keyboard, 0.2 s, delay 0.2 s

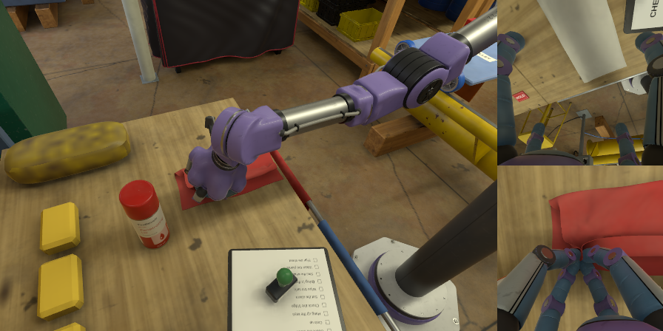R -89 584 424, -33 92 23, 83 39 -40, 1, tips 0 -12 178, 12 2 179, 0 8 180, -9 -2 180. L 270 440 -121, 8 99 -11, -66 13 74, 195, tips 0 110 179, 110 0 179, 0 -110 179, -110 0 179. Camera 616, 3 75 66, 100 -4 0

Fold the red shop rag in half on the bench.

R> a1 s1 i1 x1 thumb 0 -1 1 index 1 0 1 middle 0 1 1 ring -1 0 1
